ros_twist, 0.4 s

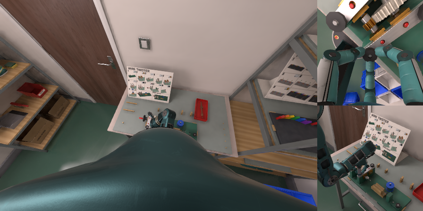R 344 31 125, -1 0 -100, 20 -98 0, 22, tips 0 -20 150, 17 10 151, -15 9 151. Base. Camera 96 5 919, 50 3 -87, 7 -100 0

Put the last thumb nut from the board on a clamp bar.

twist: {linear: {x: 0.000, y: -0.001, z: 0.001}, angular: {x: 0.00, y: -0.01, z: -1.49}}
gripper: {position: 0.025}
thumb: {thumb_x: 0.000, thumb_y: 0.009, thumb_z: -0.008}
index: {index_x: -0.009, index_y: -0.004, index_z: -0.016}
middle: {middle_x: 0.011, middle_y: -0.005, middle_z: -0.015}
cmd_vel: {linear: {x: 0.000, y: 0.000}, angular: {z: 0.000}}
